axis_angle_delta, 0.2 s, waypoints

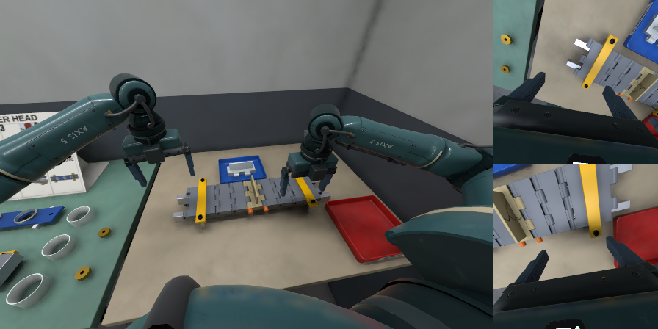R 358 -292 131, 0 0 -100, -19 -98 0, 110. L 478 60 191, 0 0 -100, 0 -100 0, 110. Base. Camera 111 -29 494, 72 -26 -64, -34 -94 0

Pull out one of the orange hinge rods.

right position: -0.1 0.0 0.1; rotation: -0.35 -0.93 -0.05 0.1
left position: -0.1 0.0 0.1; rotation: -0.41 -0.91 0.07 0.1
base: 1.1 -0.4 0.0
